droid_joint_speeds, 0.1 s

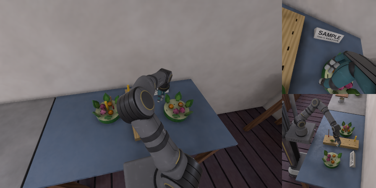R joints -42 45 -70 104 47 52 -5, 475 -88 150, -32 24 -92, 70 -59 -40, 25, tips 13 21 105, 18 58 105, 4 58 105. Torso joints 593. Base. Camera 17 141 745, 66 -15 -74, -23 -97 0

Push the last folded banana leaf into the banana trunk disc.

[-0.31, 0.15, -0.24, 0.13, -0.07, 0.21, 0.81, 0.70, 0.000, 0.000, 0.000, 0.000, 0.000, 0.000, 0.000, 0.000, 0.000, 0.000, 0.000, 0.000, 0.00]
